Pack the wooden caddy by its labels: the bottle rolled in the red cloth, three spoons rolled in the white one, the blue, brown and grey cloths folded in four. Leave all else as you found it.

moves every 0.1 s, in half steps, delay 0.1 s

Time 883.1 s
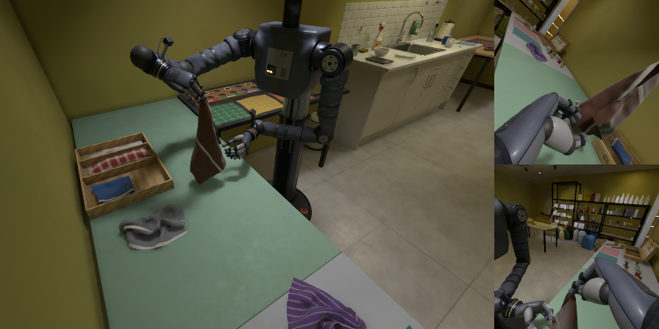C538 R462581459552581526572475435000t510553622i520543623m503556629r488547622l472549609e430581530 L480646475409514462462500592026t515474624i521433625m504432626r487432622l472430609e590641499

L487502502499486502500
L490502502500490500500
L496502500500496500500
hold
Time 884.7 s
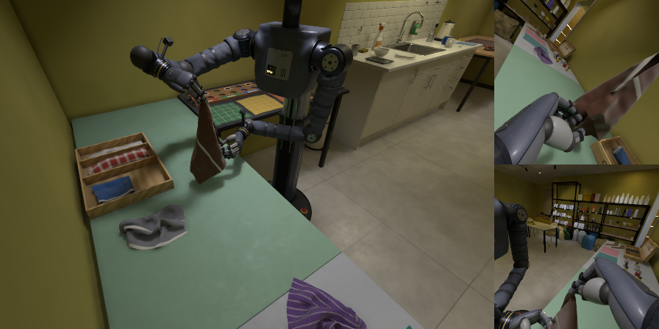C538 R462581459552581526572475435000t510553622i520543623m503556629r488547622l472549609e430581530 L472647474412514455455500589019t515470624i521436625m504436626r487435622l472433609e579641499

L490500493e489498490
L491500491e489498483
L493500492e490498481
L496500495e490498484
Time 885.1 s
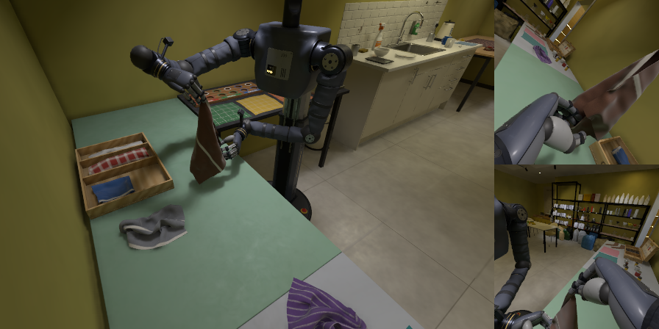C538 R462581459552581526572475435000t510553622i520543623m503556629r488547622l472549609e430581530 L470647473412514455455500589020t515471624i521436625m504435626r487435622l472433609e577640496

hold
L500500500
hold
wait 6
L495498497
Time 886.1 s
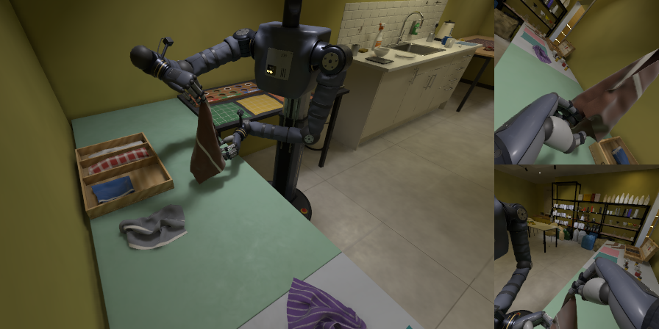C538 R462581459552581526572475435000t510553622i520543623m503556629r488547622l472549609e430581530 L470647473412514455455500589020t515471624i521436625m504435626r487435622l472433609e576640495

L489496494
L486496493e485498490
L488498494e484496483
L493498496
